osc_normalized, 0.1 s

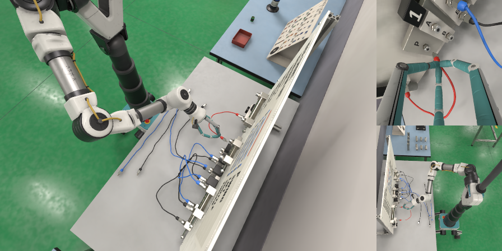R 642 -19 118, 74 11 -66, -65 -9 -75, 0, tips 0 -4 198, 5 3 198, -6 2 198. Base. Camera 709 -396 1038, -22 33 -92, 81 59 2

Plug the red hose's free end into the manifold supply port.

[0.023, 0.002, 0.016, 0.000, 0.000, 0.000, 0.79, 0.000, 0.000, 0.000, 0.000, 0.000, 0.000, 0.000, 0.000, 0.000, 0.000, 0.000, 0.000]
